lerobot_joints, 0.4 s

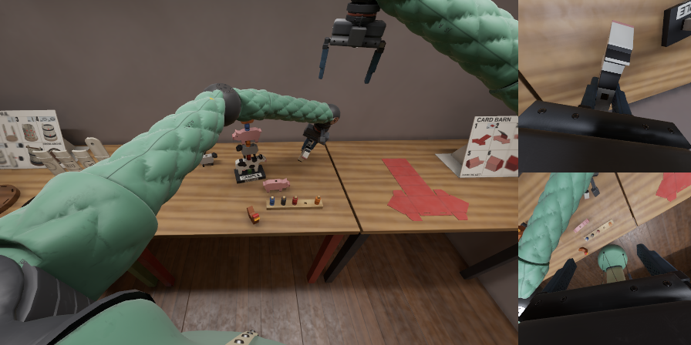R joints 91 26 -66 97 -86 114 -108, 762 -30 545, 0 0 -100, 0 -100 0, 110. L joints 87 9 -110 56 86 -84 -133, 977 30 121, 1 31 -95, 4 95 31, 24. Torso joints 758. Base. Camera 148 23 740, 68 21 -70, 30 -96 0
{"right_j1.pos": 91.4, "right_j2.pos": 26.1, "right_j3.pos": -65.9, "right_j4.pos": 97.2, "right_j5.pos": -86.0, "right_j6.pos": 114.2, "right_j7.pos": -107.9, "right_grip.pos": 100, "left_j1.pos": 87.0, "left_j2.pos": 8.5, "left_j3.pos": -110.1, "left_j4.pos": 56.2, "left_j5.pos": 86.1, "left_j6.pos": -83.8, "left_j7.pos": -132.7, "left_grip.pos": 22, "t1.pos": 757.9, "forward.pos": 0.0, "left.pos": 0.0, "turn_left.pos": 0.0}

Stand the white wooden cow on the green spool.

{"right_j1.pos": 91.5, "right_j2.pos": 26.0, "right_j3.pos": -65.9, "right_j4.pos": 97.1, "right_j5.pos": -86.0, "right_j6.pos": 114.3, "right_j7.pos": -107.9, "right_grip.pos": 100, "left_j1.pos": 91.5, "left_j2.pos": 13.3, "left_j3.pos": -109.0, "left_j4.pos": 60.9, "left_j5.pos": 89.1, "left_j6.pos": -87.3, "left_j7.pos": -129.4, "left_grip.pos": 0, "t1.pos": 756.2, "forward.pos": 0.1, "left.pos": 0.1, "turn_left.pos": 0.0}
